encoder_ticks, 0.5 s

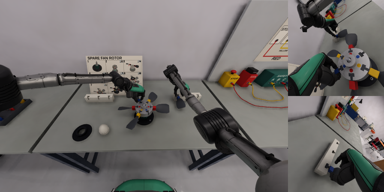R joints 58 4 -26 49 -13 -106 97, 619 -252 75, 0 0 -100, 2 -100 0, 19, tips 15 23 124, 15 71 125, 7 43 74, -10 40 66, -21 39 59. L joints 97 34 -111 90 95 -33 -8, 543 32 99, 5 1 -100, -50 87 -2, 2, tips 15 -34 124, 16 -59 125, 7 -45 63, -10 -42 56, -22 -42 51. Torso joints 296. Base. Head 0 39. Camera 118 0 536, 73 0 -69, 0 -100 0
2712,2098,1747,2606,1896,838,3155,19,15,23,124,15,71,125,7,43,74,-10,40,66,-21,39,59,3156,2437,783,3068,3124,1676,1961,2,15,-34,124,16,-59,125,7,-45,63,-10,-42,56,-22,-42,51,296,0,0,2048,2049,2492

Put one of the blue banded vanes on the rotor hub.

2712,2098,1747,2606,1896,838,3155,19,15,23,124,15,70,125,7,43,74,-10,40,66,-21,39,59,3152,2435,782,3065,3122,1679,1960,0,19,-66,108,23,-27,108,7,-45,63,-10,-43,56,-22,-42,51,296,0,0,2048,2049,2492
